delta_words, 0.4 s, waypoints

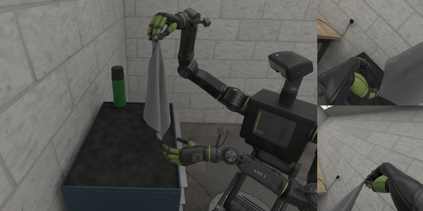R -6 162 770, -52 67 -53, -48 -74 -46, 0, tips 17 46 124, 23 56 127, 6 43 123, -12 46 122, -28 49 109. L 67 548 658, -63 17 76, 77 0 64, 60, tips 15 -9 124, 21 -84 125, 4 -84 125, -13 -84 122, -27 -87 109. Camera 673, 1 49 87, 100 -2 0

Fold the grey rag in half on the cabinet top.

R right 1 near 1 tipaway 0 open 1t502534481i496475489m498494497r500500500l500500500 L right 1 up 1 near 1 tipaway 0 close 1t500500500i500500500m500500500r500500500l500501500
